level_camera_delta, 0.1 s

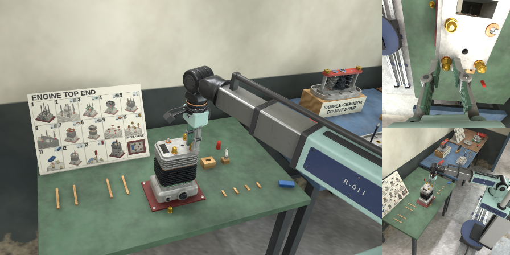R 53 620 877, 0 100 0, -51 0 86, 22. Base. Camera 850, 4 54 84, 100 -8 0

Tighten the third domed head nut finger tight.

R500500501500424500500 B500500500
